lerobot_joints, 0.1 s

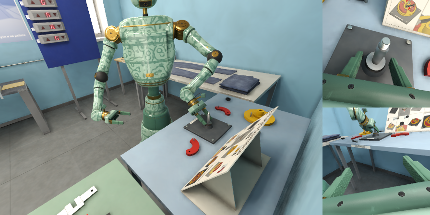R joints 21 26 -40 42 -69 93 -163, 386 -165 43, 15 99 -7, 99 -14 7, 110. L joints 55 43 -105 91 37 -97 -21, 457 363 51, 53 56 -64, 72 -69 -1, 58. Torso joints 448. Base. Camera 1210 148 590, -86 -7 -50, -4 100 -7
{"right_j1.pos": 21.2, "right_j2.pos": 26.4, "right_j3.pos": -40.0, "right_j4.pos": 41.8, "right_j5.pos": -68.6, "right_j6.pos": 93.2, "right_j7.pos": -163.1, "right_grip.pos": 100, "left_j1.pos": 55.0, "left_j2.pos": 43.0, "left_j3.pos": -104.8, "left_j4.pos": 91.0, "left_j5.pos": 37.3, "left_j6.pos": -96.5, "left_j7.pos": -20.9, "left_grip.pos": 53, "t1.pos": 447.6, "forward.pos": 0.0, "left.pos": 0.0, "turn_left.pos": 0.0}

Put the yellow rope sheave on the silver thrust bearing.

{"right_j1.pos": 21.1, "right_j2.pos": 26.5, "right_j3.pos": -40.0, "right_j4.pos": 41.9, "right_j5.pos": -68.6, "right_j6.pos": 93.2, "right_j7.pos": -163.1, "right_grip.pos": 100, "left_j1.pos": 54.5, "left_j2.pos": 44.7, "left_j3.pos": -103.1, "left_j4.pos": 98.2, "left_j5.pos": 40.2, "left_j6.pos": -104.2, "left_j7.pos": -18.2, "left_grip.pos": 53, "t1.pos": 447.6, "forward.pos": 0.1, "left.pos": 0.3, "turn_left.pos": 0.0}
